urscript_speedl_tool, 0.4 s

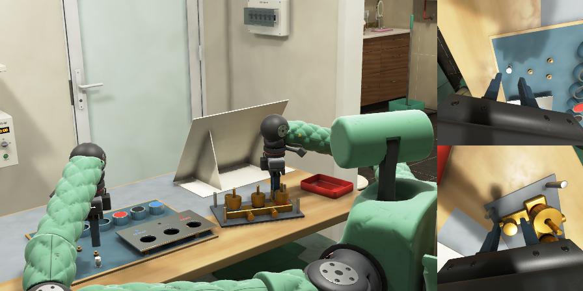R 158 688 1751, 1 100 0, 5 0 -100, 42. L -333 649 1367, 0 100 0, -23 0 97, 35. Camera 737, -1 29 96, 100 3 0

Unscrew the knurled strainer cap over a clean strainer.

speedl(in_tool([0.001, -0.001, -0.001, -0.01, 0.00, 0.28]), a=5) # right
rq_move(157) # right
speedl(in_tool([0.000, 0.000, 0.000, 0.00, 0.00, 0.00]), a=5) # left
rq_move(173) # left
